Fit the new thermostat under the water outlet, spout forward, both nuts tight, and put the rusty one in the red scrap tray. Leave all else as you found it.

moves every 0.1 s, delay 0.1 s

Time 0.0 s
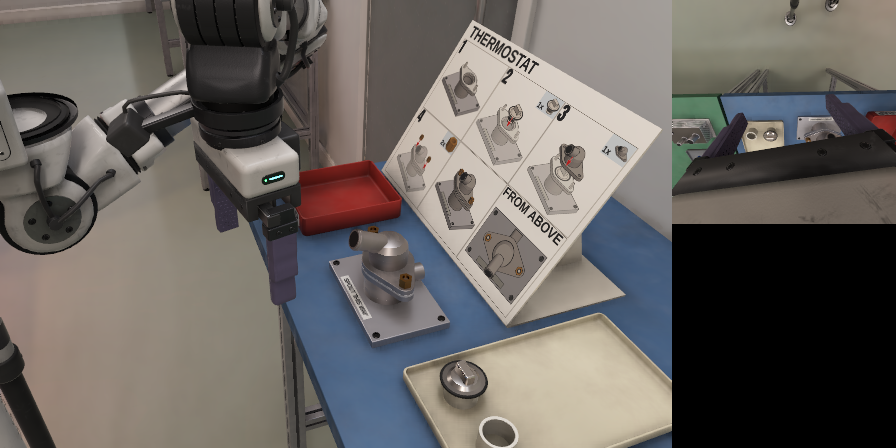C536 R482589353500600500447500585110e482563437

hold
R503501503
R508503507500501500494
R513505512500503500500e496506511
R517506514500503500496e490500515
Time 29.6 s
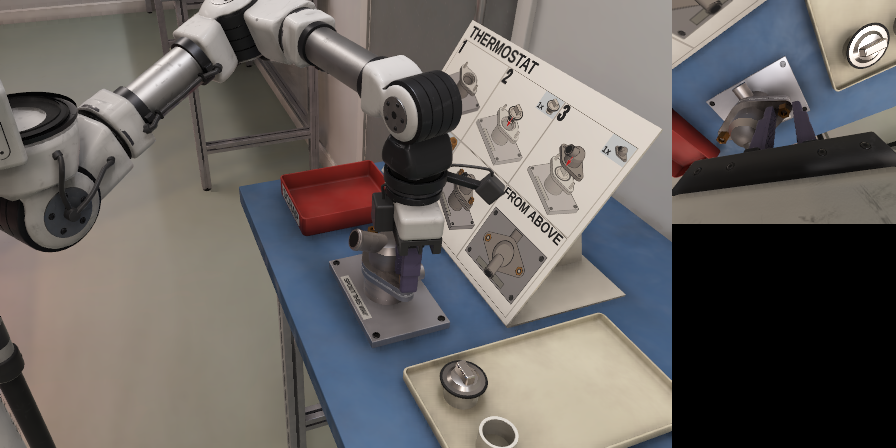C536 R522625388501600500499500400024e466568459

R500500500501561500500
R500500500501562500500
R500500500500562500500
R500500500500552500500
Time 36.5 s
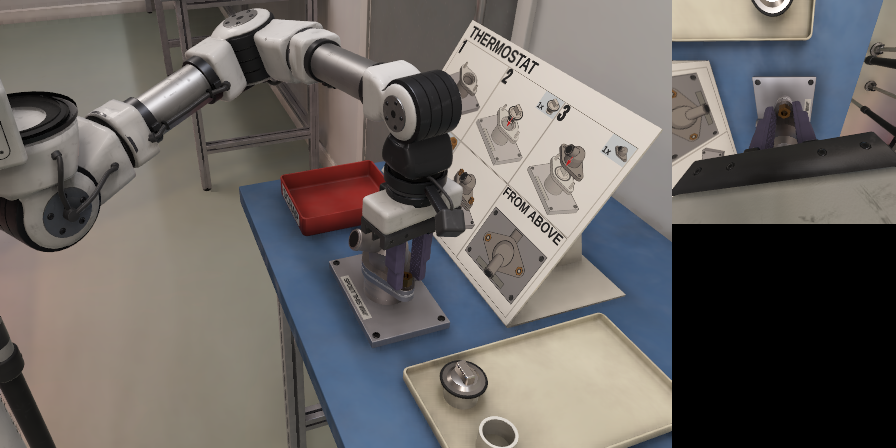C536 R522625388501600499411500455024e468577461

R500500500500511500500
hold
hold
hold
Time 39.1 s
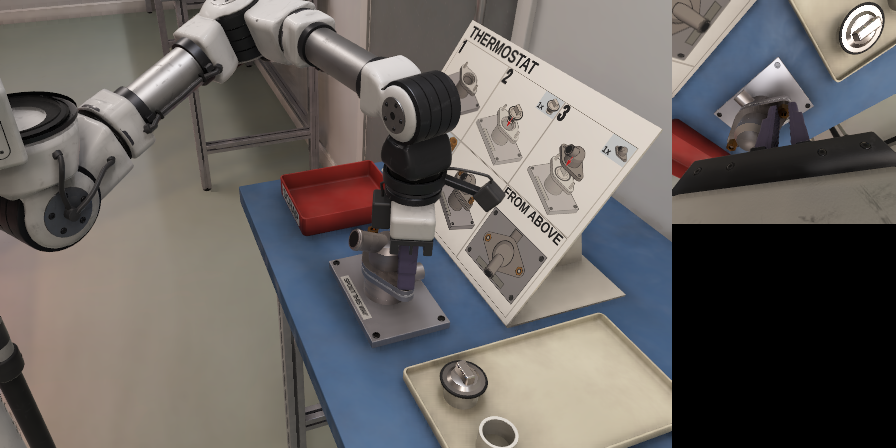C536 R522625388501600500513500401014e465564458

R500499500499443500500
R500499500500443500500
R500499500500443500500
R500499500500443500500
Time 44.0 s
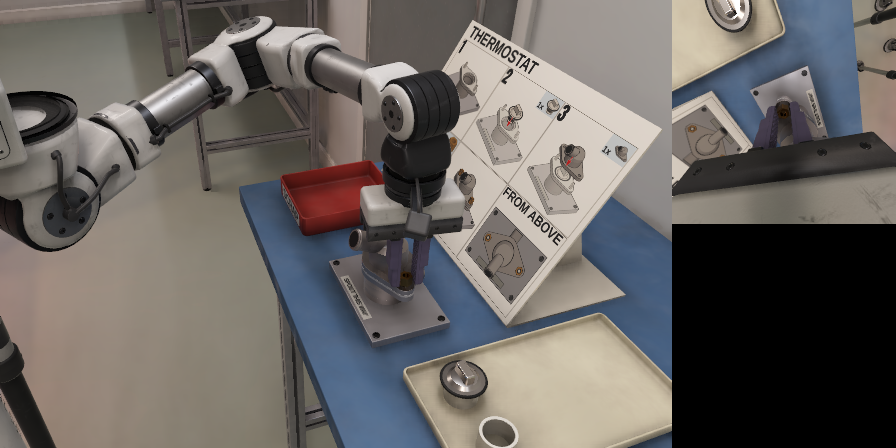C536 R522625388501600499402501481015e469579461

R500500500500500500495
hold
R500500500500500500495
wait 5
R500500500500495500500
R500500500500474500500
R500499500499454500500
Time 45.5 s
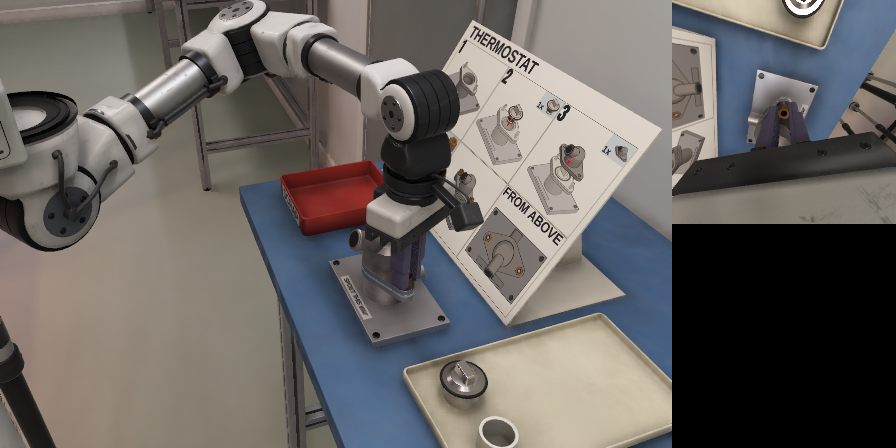C536 R522625388501600499442500418014e467573460

R500499500499443500500
R500499500499442500500
R500499500500442500500
R500499500500443500500
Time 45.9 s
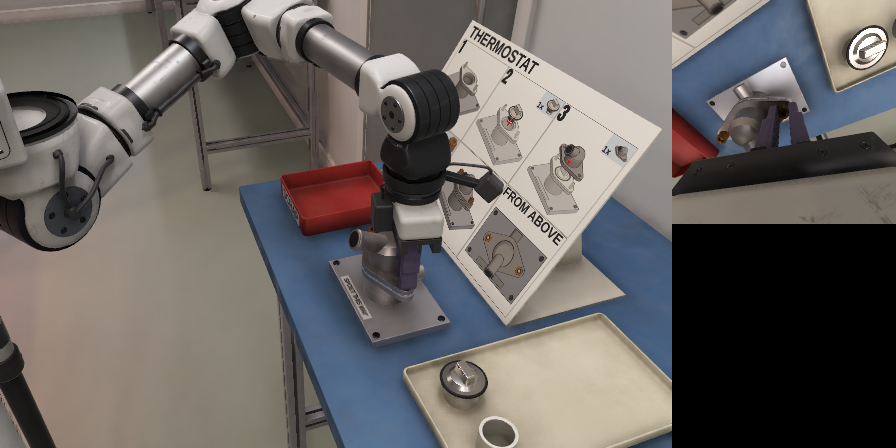C536 R522625388502600500533499405014e464562458

R500499500500443500500
R500499500500443500500
R500499500499443500500
R500499500499443500500
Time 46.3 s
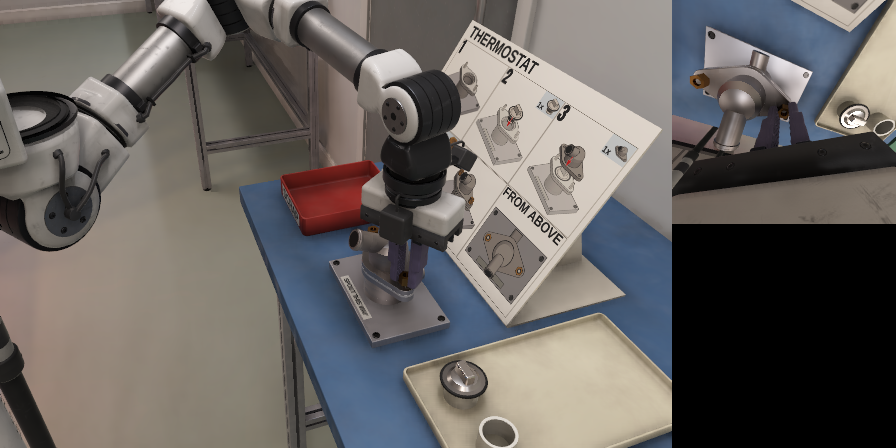C536 R522625388501600501592499461014e461552453

R500499500500448500500
R500499500500468500500
hold
hold
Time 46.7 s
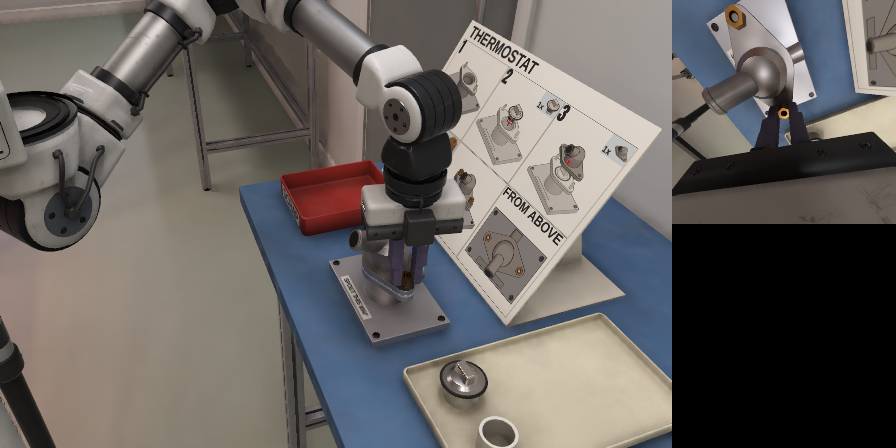C536 R522625388501600501598499518014e460548451

R500500500500500500500
R500499500e501504502
R500498500e501505503
Re501503502
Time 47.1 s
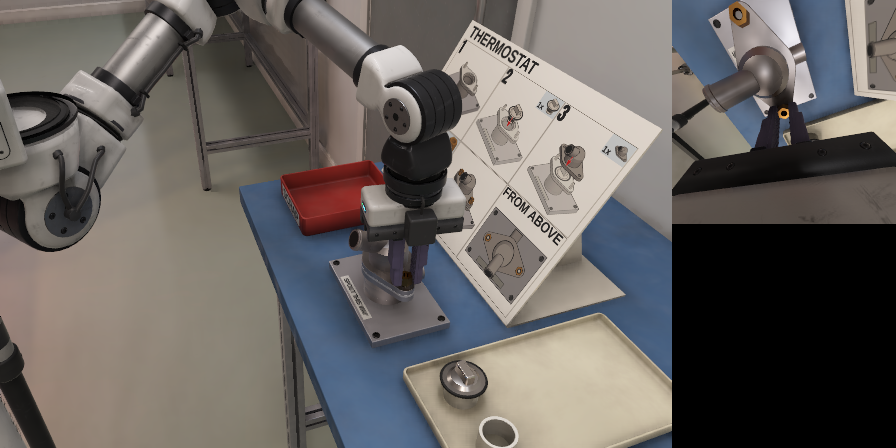C536 R522625388501600501598499519014e460549451

hold
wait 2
R500500500500500500514
R500500500500500500510
hold
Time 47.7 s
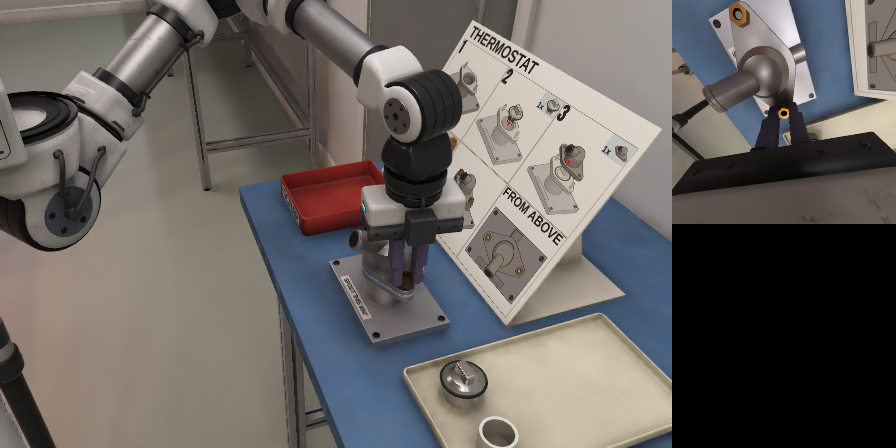C536 R522625388501600501598499519014e460549452

hold
hold
hold
hold
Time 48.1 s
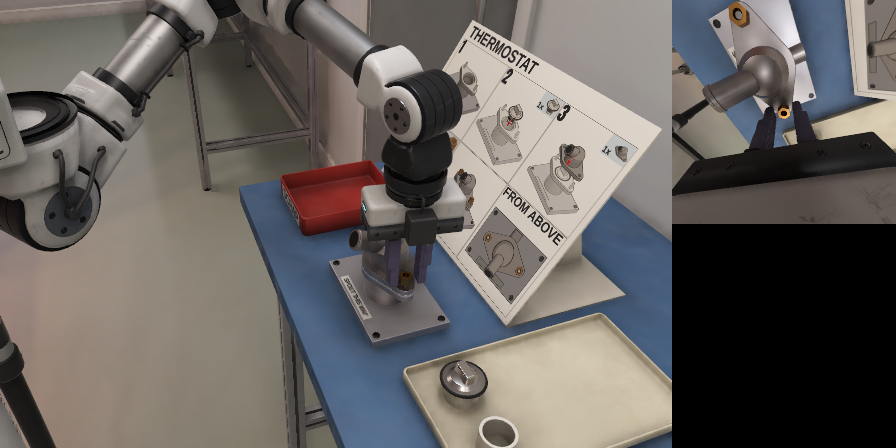C536 R522625388501600501598499519024e460549452

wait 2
R500500500500513500500
R500500500500537500500
R500500500500555500500
R500500500500561500500
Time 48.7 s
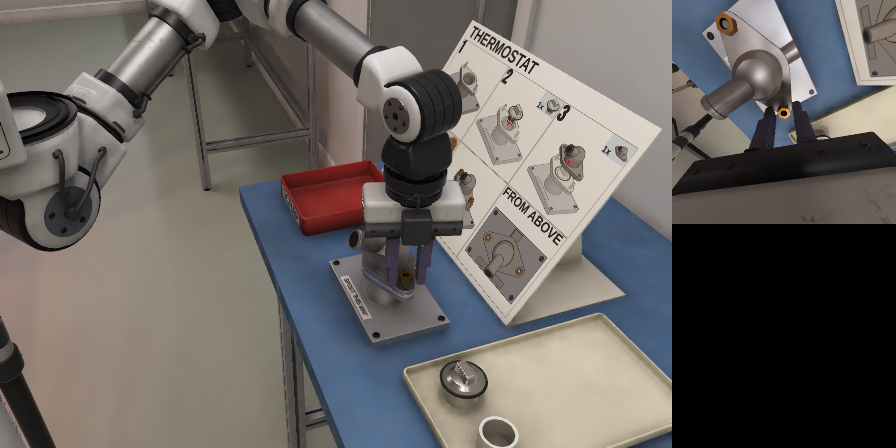C536 R522625388501600501600499495024e461552453

R500500500501561500500
R500500500501561499500
R500500500500561500500
R500500500500561500500
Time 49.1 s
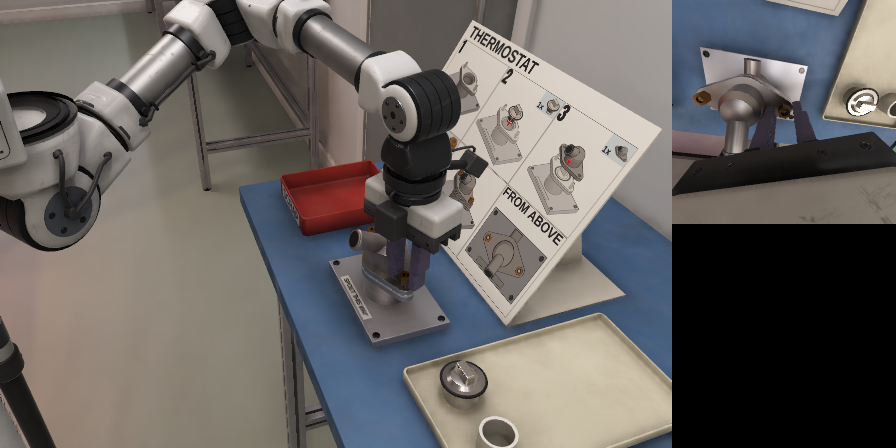C536 R522625388502600500559499419024e464561457

R500500499500562500500
R499500499501562500500
R500500500501561500500
R500501501500561500500
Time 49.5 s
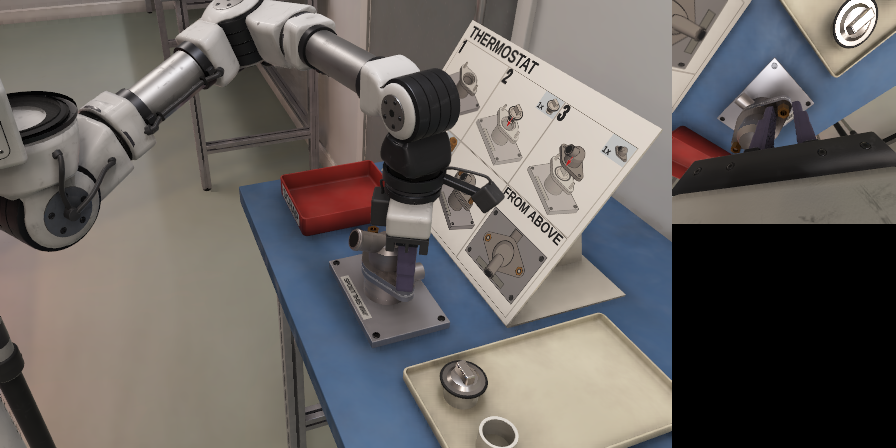C536 R522625388501600499473500404024e466570460

R500500500500561500500
R500500500500561500500
R500500499500548500500
R500500500500525500500
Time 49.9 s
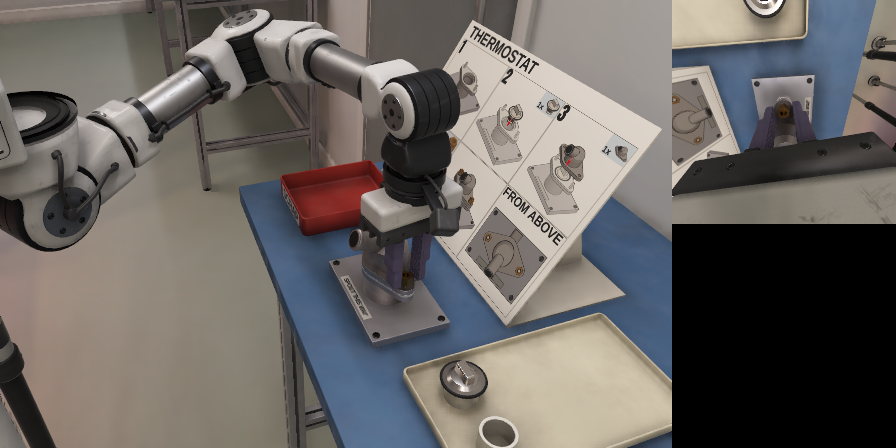C536 R522625388501600499408500460024e468578461

R500500500
hold
hold
hold
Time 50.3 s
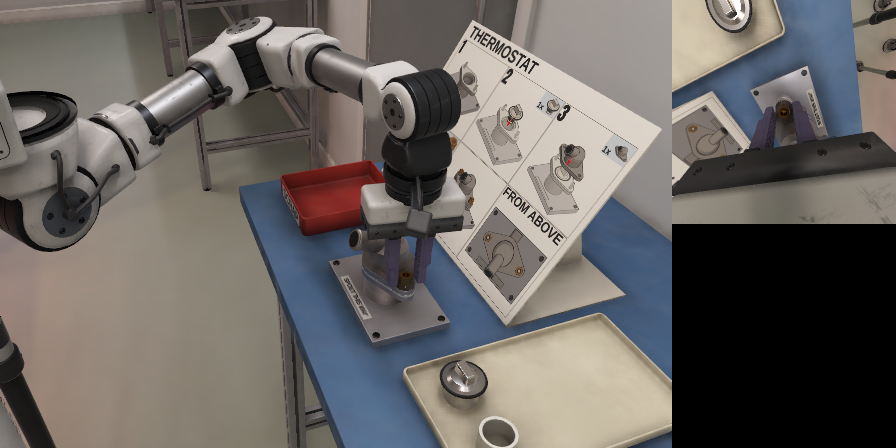C536 R522625388500600499402500481024e469580461

R500500500500500500494
hold
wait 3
R500500500500499500494
hold
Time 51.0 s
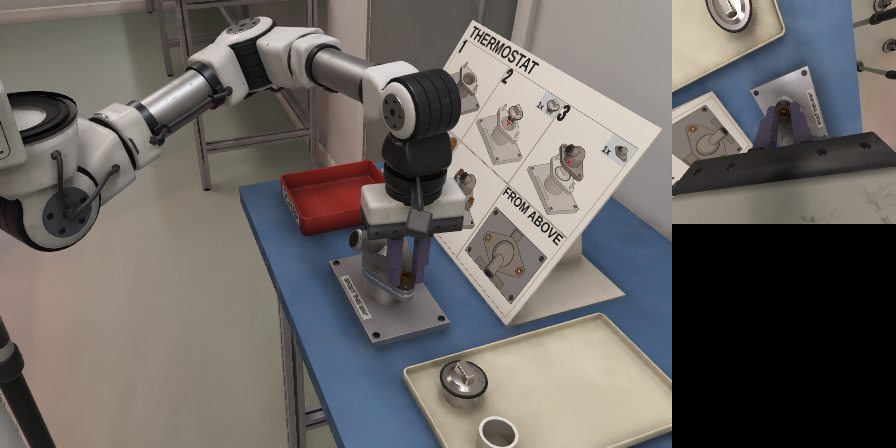C536 R522625388500600499402500481018e469579461

R500500500500500500495
hold
R500500500500500500495
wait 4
R500500500500488500500
R500500500500465500500
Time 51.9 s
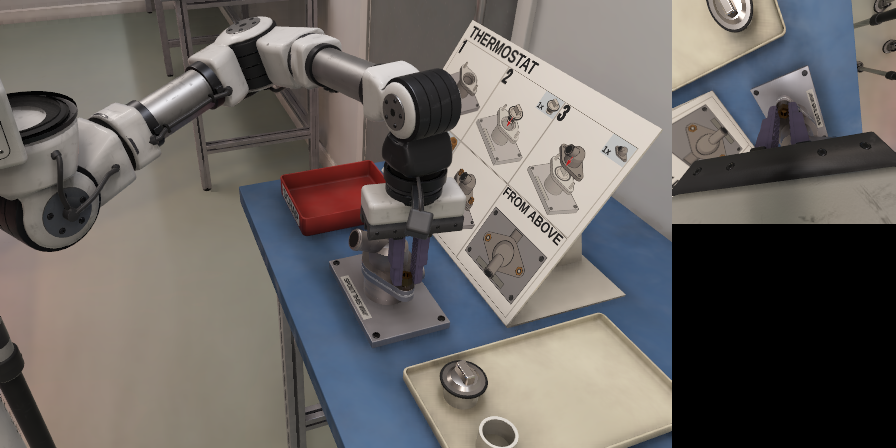C536 R522625388500600499402500479014e469579461

R500500500500449500500
R500500500500444500500
R500500500500443500500
R500500500500443500500
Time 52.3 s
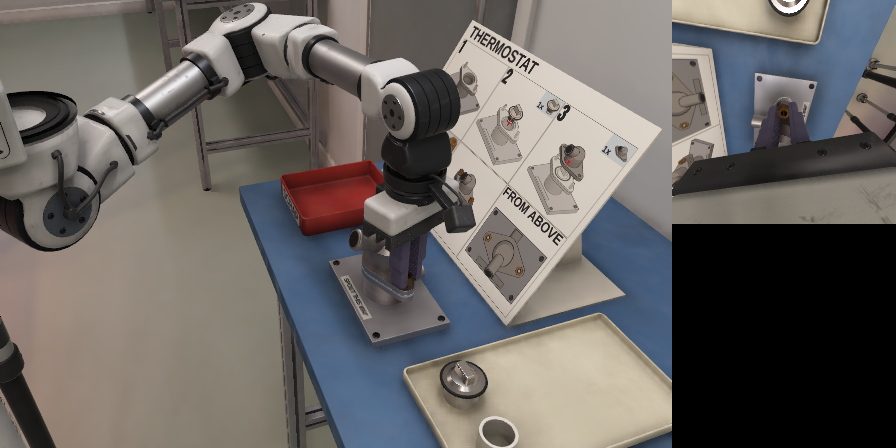C536 R522625388501600499433500426014e467574461

R500500500499443500500
R500500500499443500500
R500500500500442500500
R500500500500442500500
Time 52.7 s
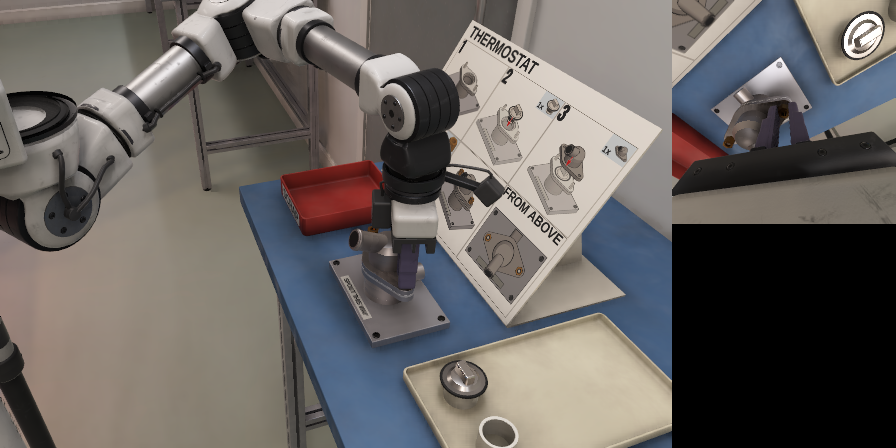C536 R522625388502600500520499402014e464563458

R500500500500443500500
R500500500500443500500
R500500500499443500500
R500500500499443500500
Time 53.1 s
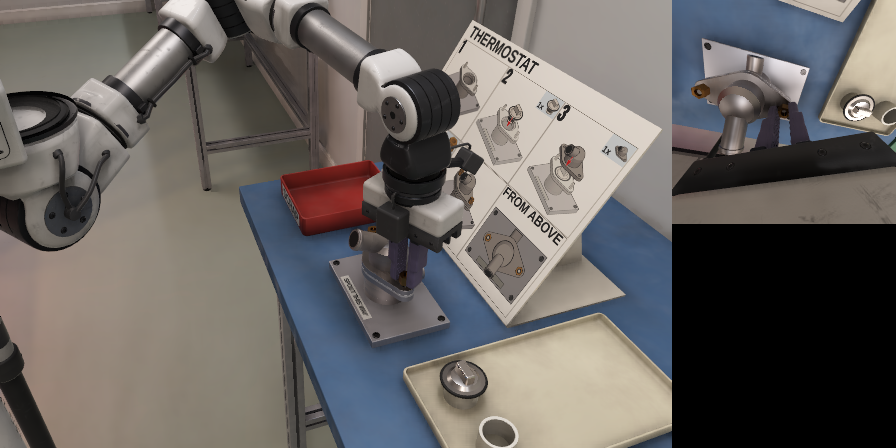C536 R522625388501600501581499441014e462556455

R500500500500443500500
R500500500500455500500
R500500499500477500500
hold
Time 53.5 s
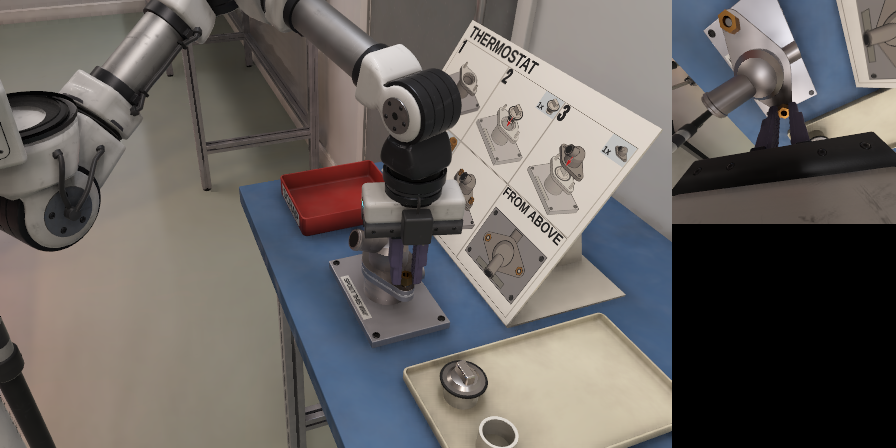C536 R522625388501600501599499514014e459548451

hold
hold
R500499500500500500500e501504502
R500498500e502506504
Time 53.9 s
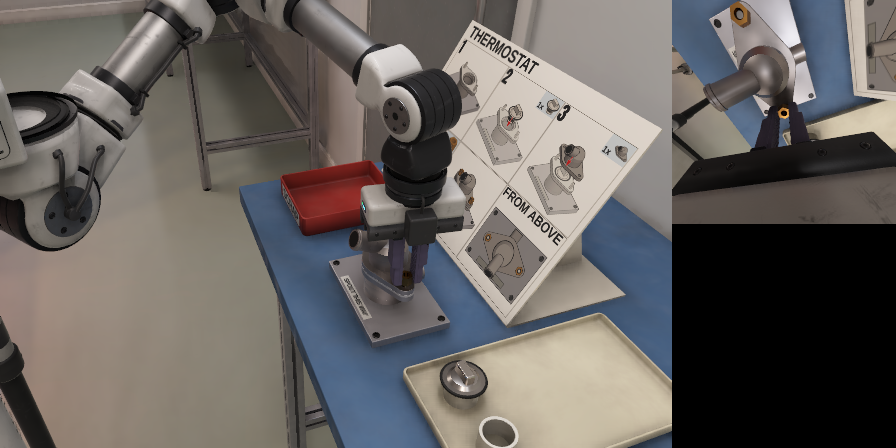C536 R522625388501600501598499520014e460548451

hold
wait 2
R500500500500500500515
R500500500500500500510
hold
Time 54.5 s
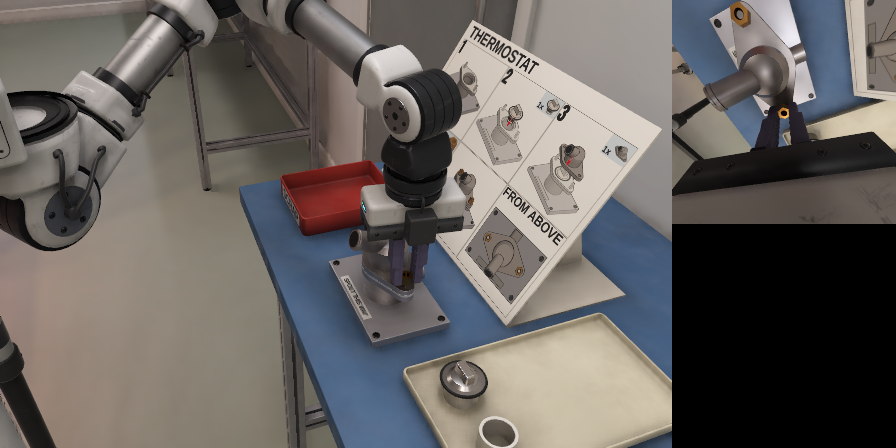C536 R522625388501600501598499520014e460549452

hold
hold
hold
hold
R500500500500513500500
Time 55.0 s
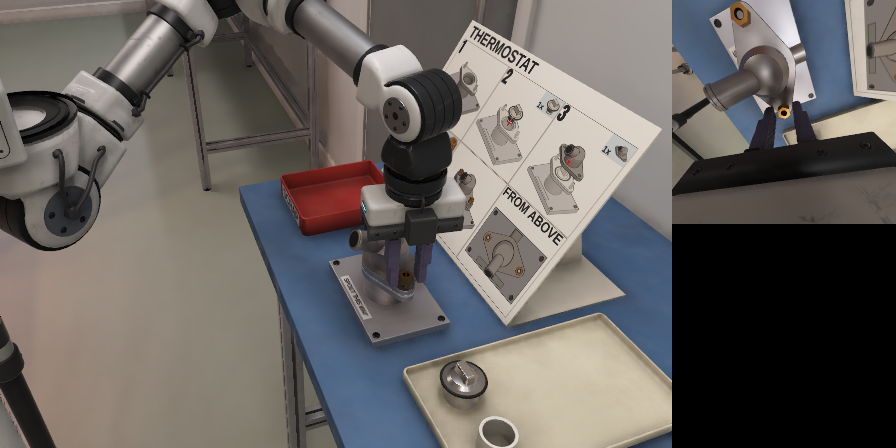C536 R522625388501600501598499520024e460549452

R500500500500537500500
R500500500500555500500
R500500500500561500500
R500500500501561500500
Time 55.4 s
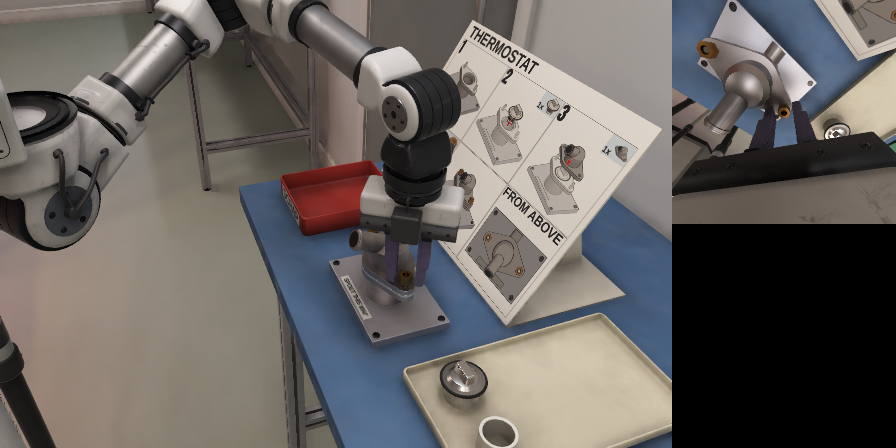C536 R522625388501600500588499453024e462557456

R500500500501561499500
R500501500500561500500
R500501500500561500500
R500500499500562500500
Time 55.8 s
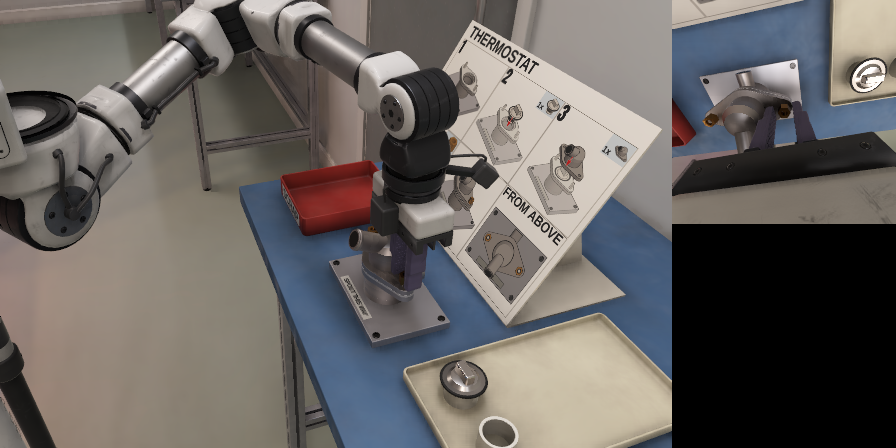C536 R522625388502600499519499402024e465566459

R500500500501562500500
R500500500501561500500
R500500500500561500500
R500500500500561500500
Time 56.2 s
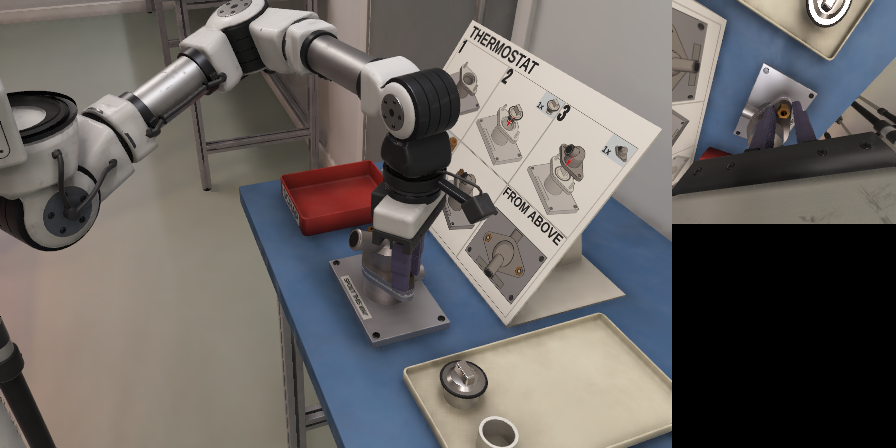C536 R522625388501600499435500424024e467574461

R500501500500561500500
R500500500500548500500
R500500500500525500500
hold
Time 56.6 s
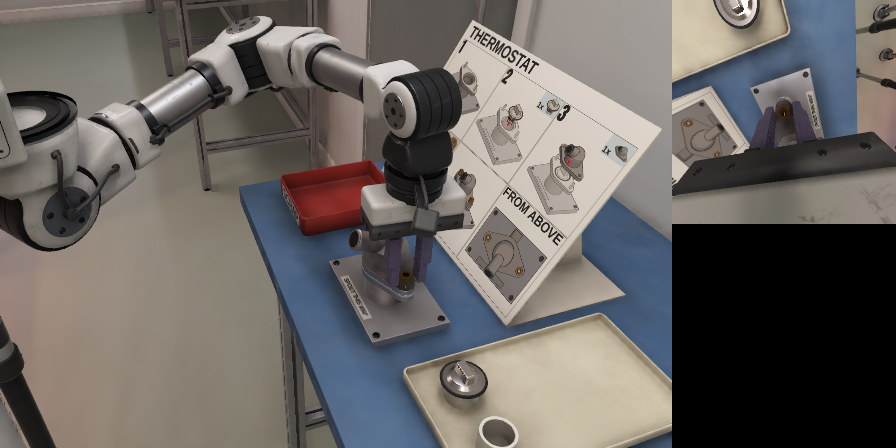C536 R522625388500600498402500478024e469579461

hold
hold
hold
R500500500500500500494
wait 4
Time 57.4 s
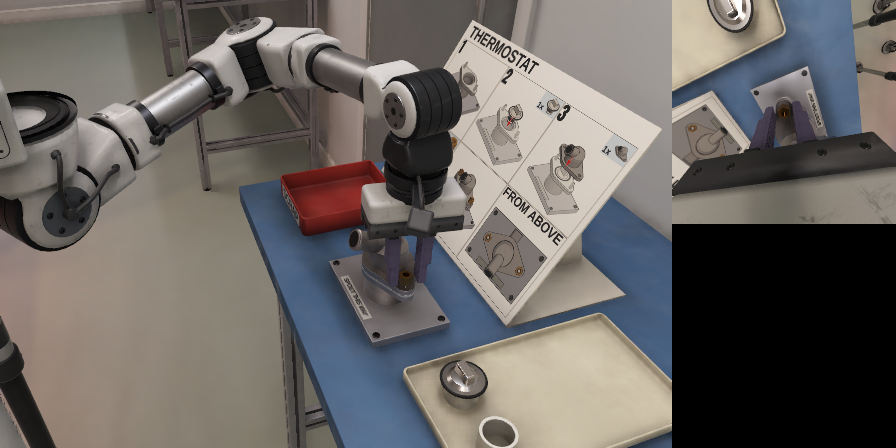C536 R522625388500600498402500480018e469580461

R500500500500500500494
hold
R500500500500500500495
hold
R500500500500500500495
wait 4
R500500500500487500500
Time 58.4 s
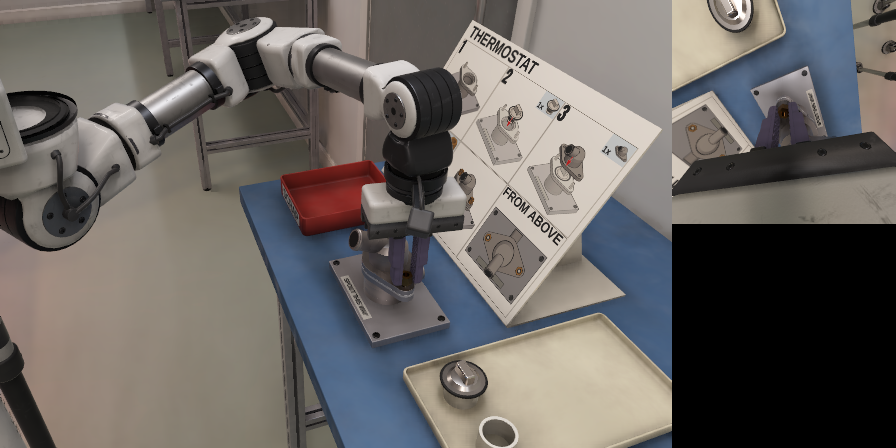C536 R522625388500600498402500480014e469580461

R500500500500465500500
R500500500500449500500
R500500500500444500500
R500500500500443500500
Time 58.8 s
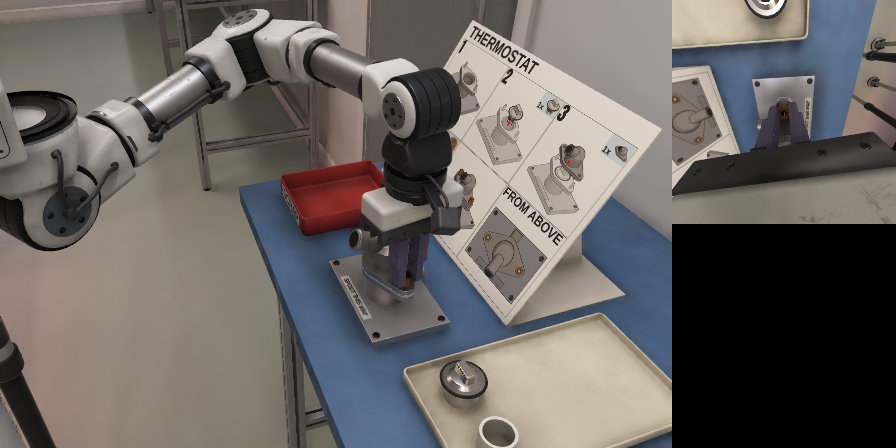C536 R522625388501600498419500441014e468576461

R500500500500442500500
R500500500499442500500
R500500500499443500500
R500500500500443500500
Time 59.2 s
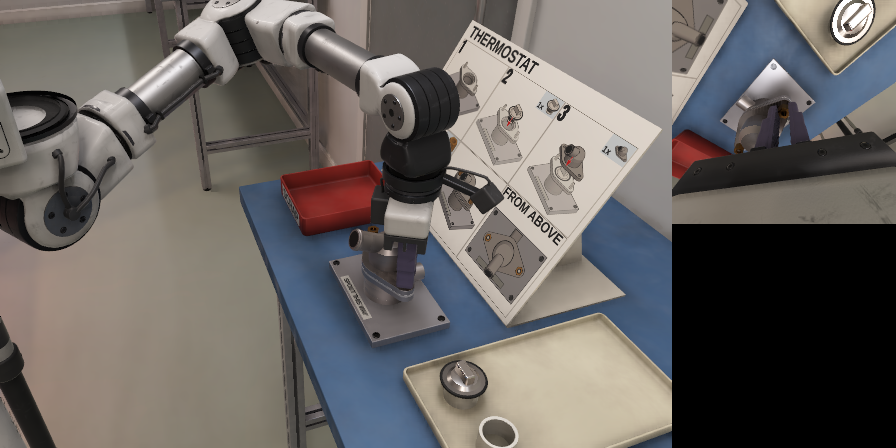C536 R522625388502600499500499400014e464566459

R500500500500443500500
R500500500500443500500
R500500500500443500500
R500500500499443500500
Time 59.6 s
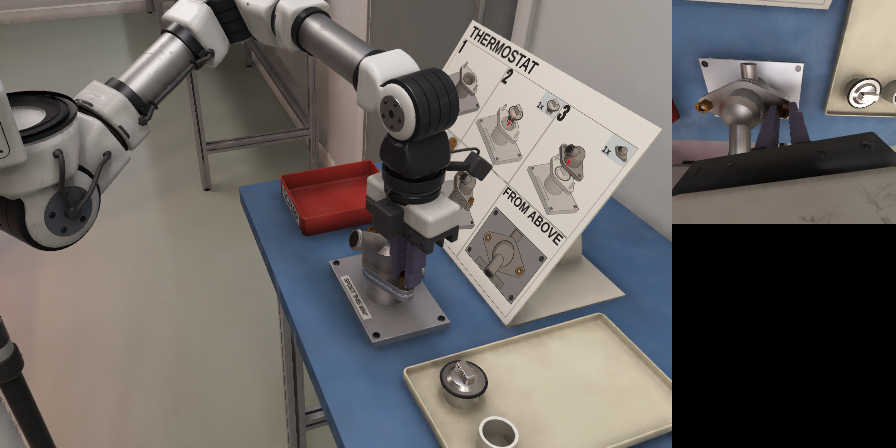C536 R522625388502600500567499426014e463558456

R500500500499443500500
R500500500500443500500
R500500500500455500500
R500500500500477500500
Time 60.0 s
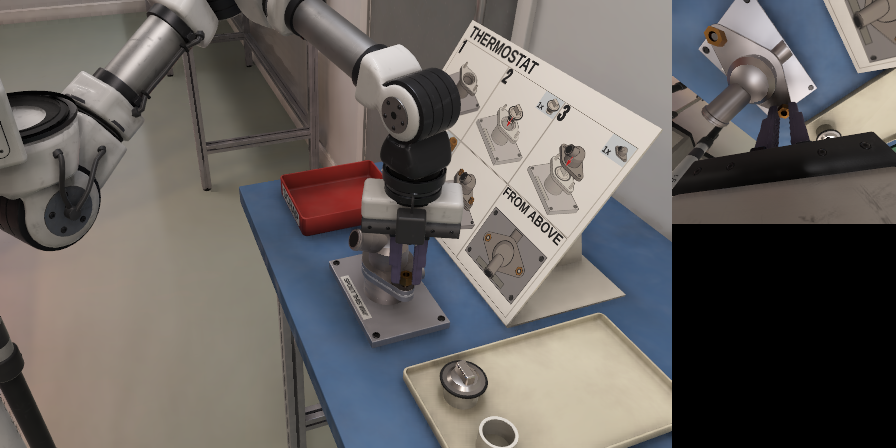C536 R522625388501600501600499500014e460548451

hold
hold
R500499500500500500500
R500498500e501505503
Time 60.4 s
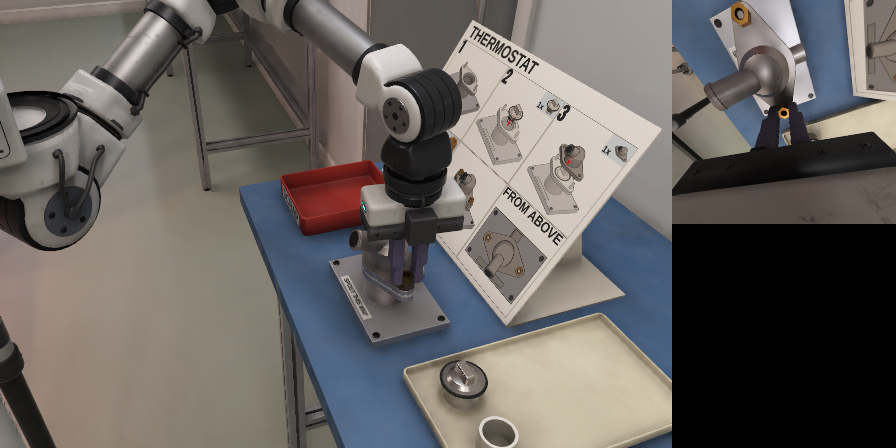C536 R522625388501600501598499520014e460547451

Re502506504
hold
hold
hold
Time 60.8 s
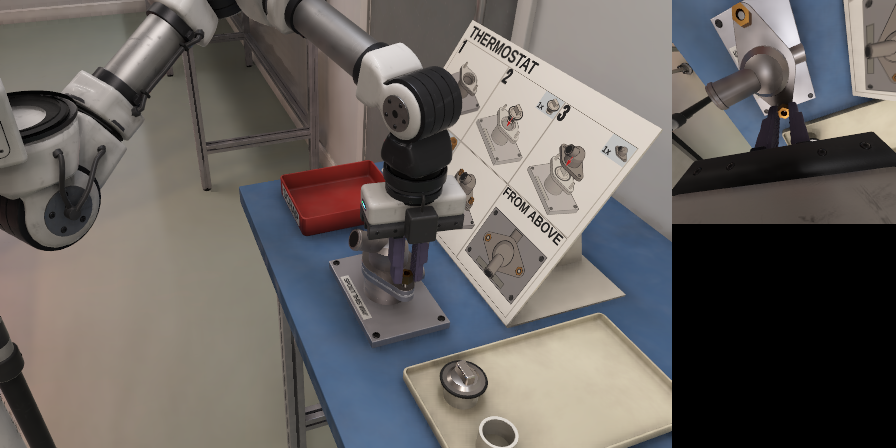C536 R522624388501600501598499520014e460549452

hold
R500499500
Re501505503
R500499500
Re503508504
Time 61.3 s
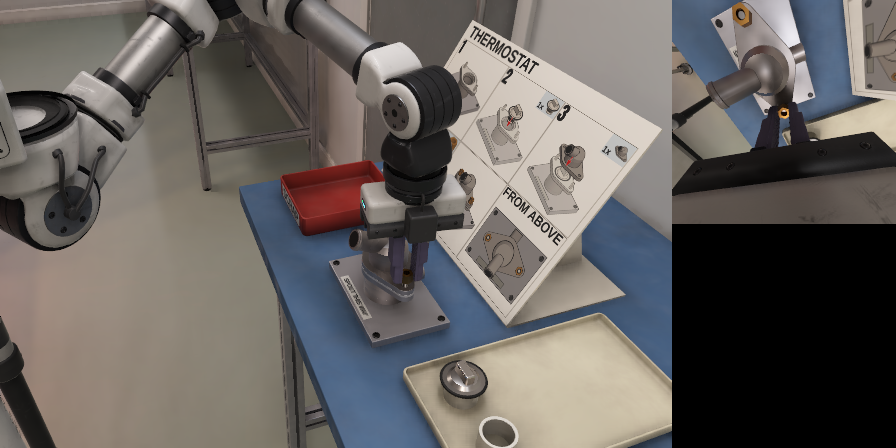C536 R522624388501600501598499520014e460550452

R500499500
Re502508504
R500499500
Re503508504
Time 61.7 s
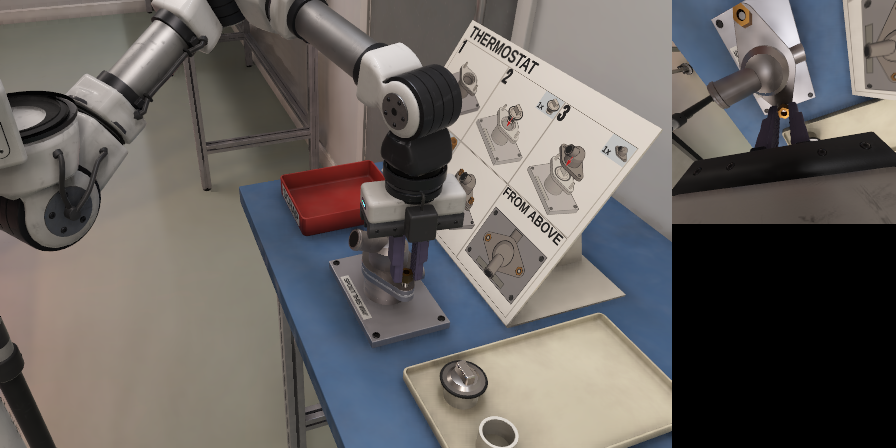C536 R522624388501600501598499520014e461552454

hold
R500500500
hold
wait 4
R500494500500500500490e500504502
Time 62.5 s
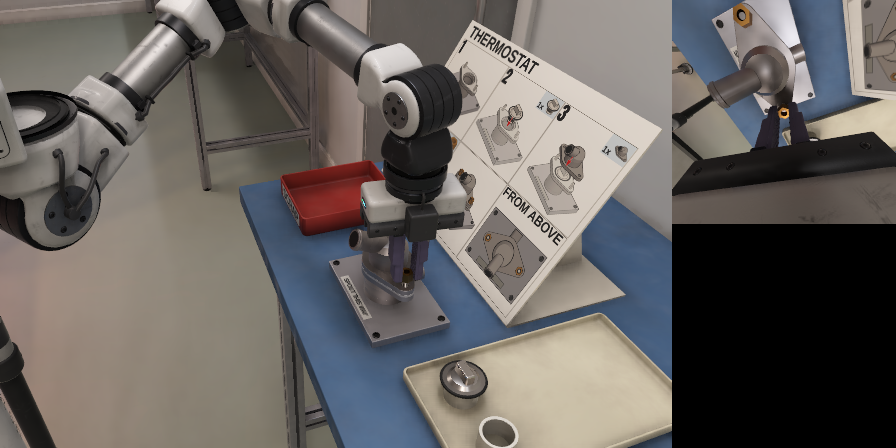C536 R522623388501600501598499520014e462554455

R500489500e501506503
R500489500e502507503
R500492500e503507503
R500496500e504509503
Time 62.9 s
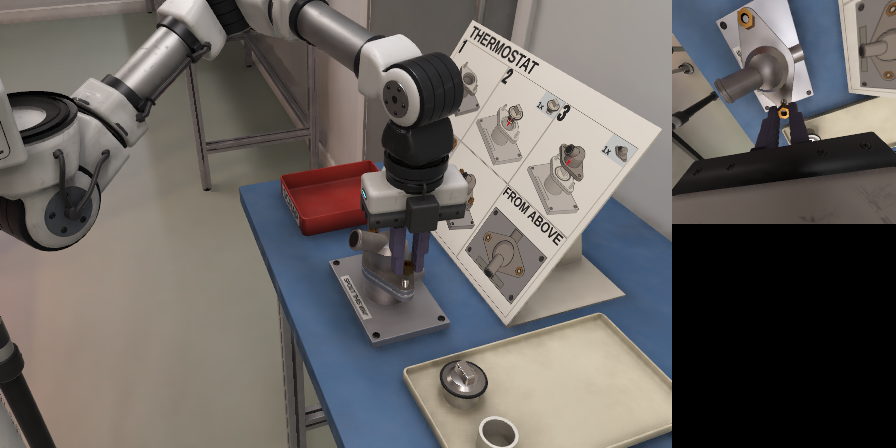C536 R522620388501600501598499520014e462557456

R500498499500501500500e504510503
R500500499500502500500e505511503
R501500499500503500500e505511502
R502500499500503500500e504507501
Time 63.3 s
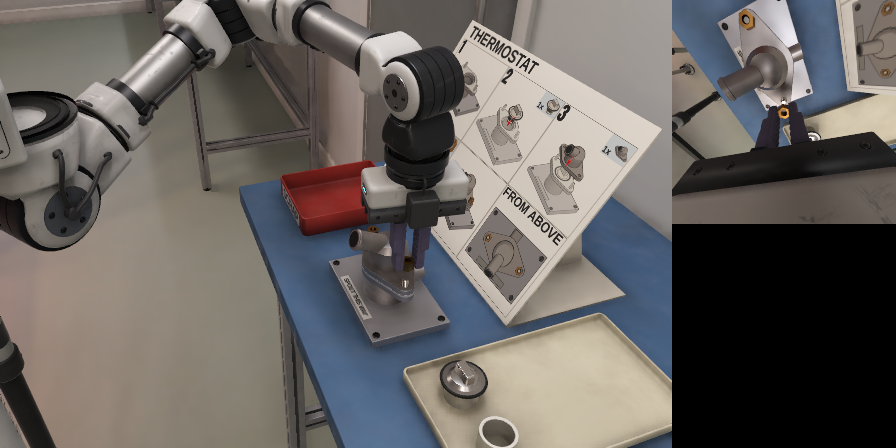C536 R522619388501600501598499519014e464560457

R502501499500504500500
R502500498500505500500
R502500498500506500500
R503500497500508500500
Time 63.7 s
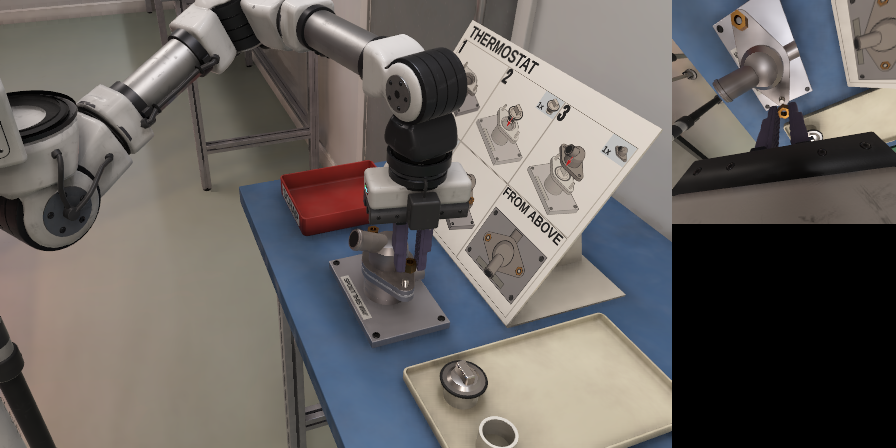C536 R523619388501600501599499513014e465563457

R504500497500509500500
R504500496500510500500
R504500496500511500500
R505501496500513500500
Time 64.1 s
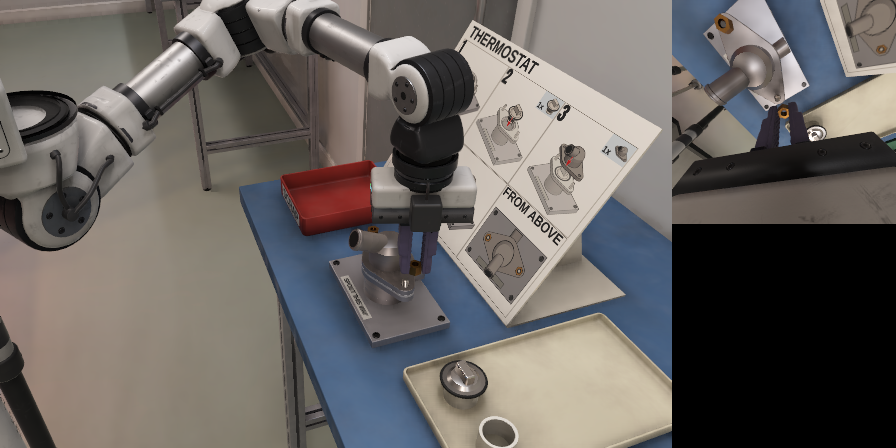C536 R525619386501600501600499500014e467564456

R506501495500514500500
R506500495500515500500
R506500495500516500500
R507500494500517500500
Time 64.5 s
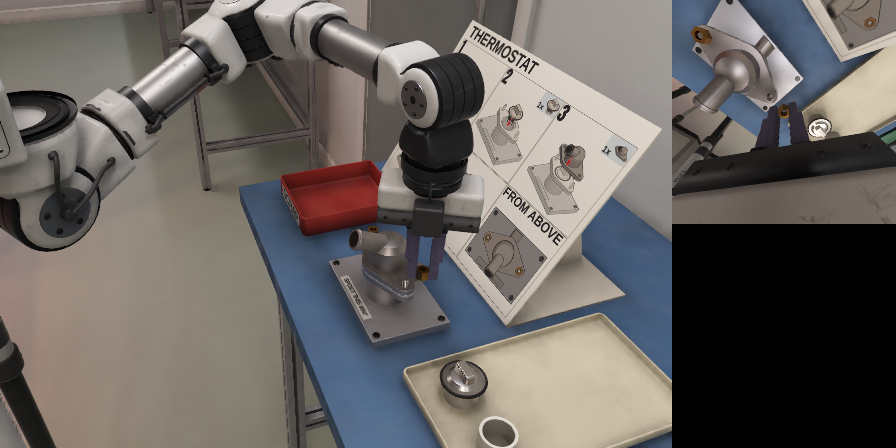C536 R527619384501600501598499480014e470566455

R507500493500517500500
R507501493500518500500
R507501493500518500500
R508500494500519500500e510510494
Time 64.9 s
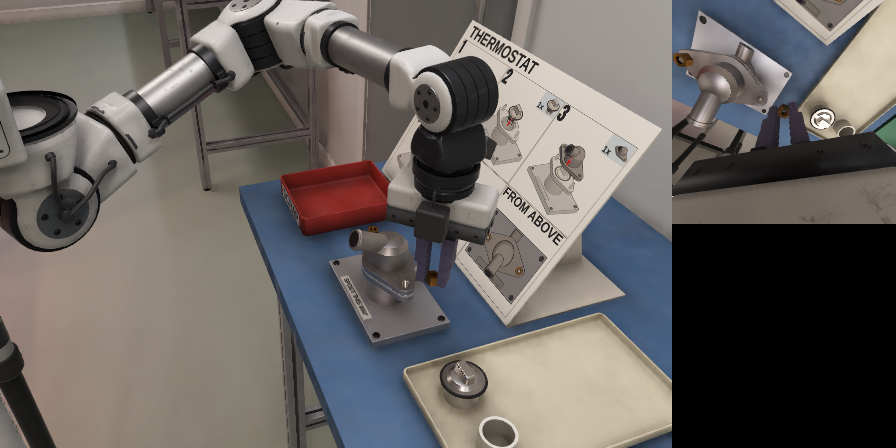C536 R530619382501600500590499456014e474568452

R508500494500519500500
R507500494500519500500
R507500494500519500500
R507500493500519500500e506499492
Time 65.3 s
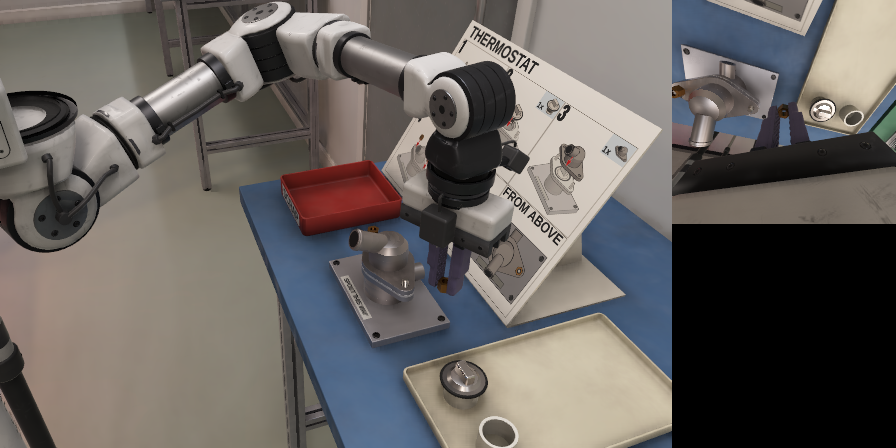C536 R533619379501600500574500433014e477572450

R507501494500519500500e505497492
R507501494500518500500
R507501494500517500500
R506501495500516500500
